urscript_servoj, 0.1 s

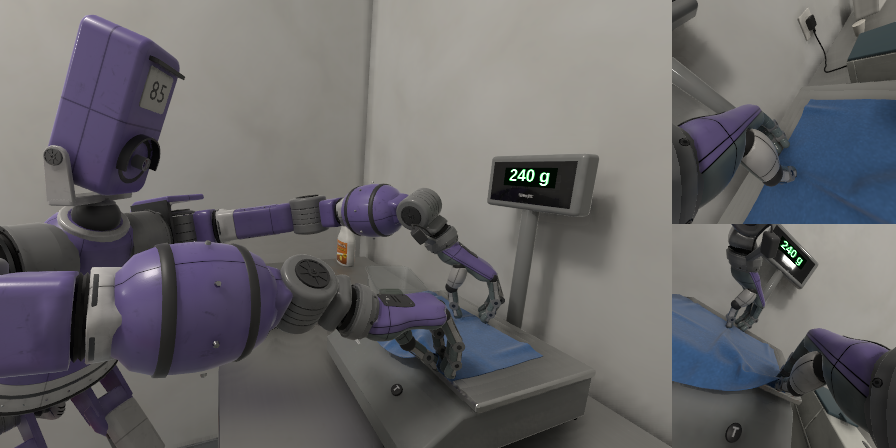R joints 132 19 -102 81 -137 28 -115, 692 93 1039, 43 31 -85, 69 48 53, 0, tips 14 41 125, 18 52 126, 3 48 125, -12 47 122. L joints 132 36 -92 55 76 -64 31, 733 287 1031, 4 1 -100, -99 -14 -4, 30, tips 15 -24 124, 21 -69 125, 4 -69 125, -12 -70 122. Torso joints 365. Camera 713 -319 1290, -40 90 -17, 91 41 4
servoj([2.2978, 0.3231, -1.7871, 1.4099, -2.3866, 0.4902, -2.0121]) # right
rq_move(255) # right
set_thumb([0.014, 0.041, 0.125]) # right
set_index([0.018, 0.052, 0.126]) # right
set_middle([0.003, 0.048, 0.125]) # right
set_ring([-0.012, 0.047, 0.122]) # right
servoj([2.3001, 0.6283, -1.6102, 0.9621, 1.3198, -1.1123, 0.5372]) # left
rq_move(176) # left
set_thumb([0.015, -0.024, 0.124]) # left
set_index([0.021, -0.069, 0.125]) # left
set_middle([0.004, -0.069, 0.125]) # left
set_ring([-0.012, -0.070, 0.122]) # left
set_torso([0.365])

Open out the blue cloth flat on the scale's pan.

servoj([2.3061, 0.3036, -1.8141, 1.3507, -2.3278, 0.4339, -2.0616]) # right
set_thumb([0.018, 0.064, 0.115]) # right
set_index([0.020, 0.035, 0.119]) # right
set_middle([0.005, 0.042, 0.122]) # right
set_ring([-0.012, 0.048, 0.122]) # right
servoj([2.2870, 0.5998, -1.5958, 0.8735, 1.3364, -1.0883, 0.4647]) # left
rq_move(177) # left
set_thumb([0.016, -0.025, 0.125]) # left
set_index([0.021, -0.070, 0.125]) # left
set_ring([-0.012, -0.069, 0.122]) # left
